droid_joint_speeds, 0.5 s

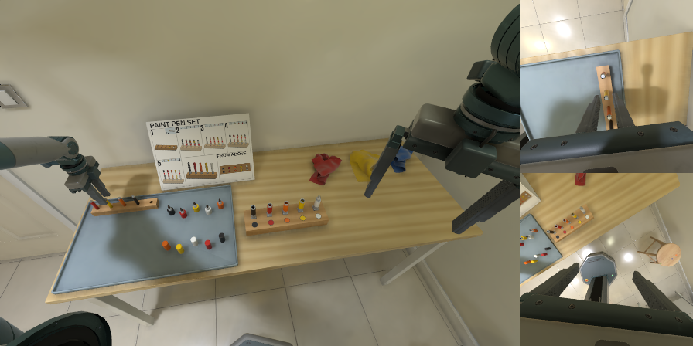R joints 100 47 -73 137 -67 101 -66, 394 -198 488, -1 0 -100, -34 -94 0, 128. L joints 78 67 -119 62 107 -53 -80, 522 703 94, 0 0 -100, 94 34 0, 30. Torso joints 890. Base. Camera 133 17 814, 65 12 -75, 19 -98 0

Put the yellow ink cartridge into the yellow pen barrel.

[0.00, 0.00, 0.00, 0.00, 0.00, 0.00, 0.00, 0.00, -0.02, -0.01, 0.01, -0.02, 0.01, 0.00, -0.02, 0.77, 0.000, 0.000, 0.000, 0.000]
